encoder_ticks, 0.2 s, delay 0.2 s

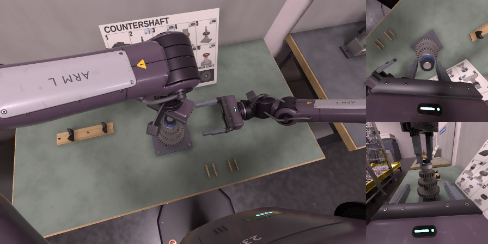R joints 74 61 -120 108 17 39 -121, 412 -43 1016, 6 99 -8, 100 -6 0, 90. L joints 119 24 -112 113 -71 20 136, 418 64 1071, 0 0 -100, 66 75 0, 47. Torso joints 803. Base. Camera 222 103 1577, 33 -13 -94, -26 -96 5
2885,2740,680,3274,2241,2495,671,90,3400,2319,769,3328,1244,2276,3595,47,803,0,0,2048

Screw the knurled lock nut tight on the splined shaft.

2885,2739,680,3273,2242,2496,671,90,3378,2326,794,3324,1216,2266,3843,47,804,0,0,2048
